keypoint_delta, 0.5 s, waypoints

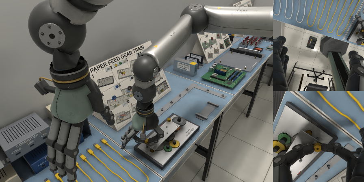R 8 572 517, 0 100 0, -100 0 5, 10, tips 0 -16 129, 23 87 140, 0 12 130, -23 89 140. L -114 308 285, 0 100 0, 49 0 87, 126, tips 0 76 145, 23 -74 147, 0 -74 147, -23 -74 147. Base. Camera 1426, -3 55 84, 100 5 0

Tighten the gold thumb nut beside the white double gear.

R500499500504500501495500501t500499500i500500500m500501500r500501499 L500499500499499500499499500
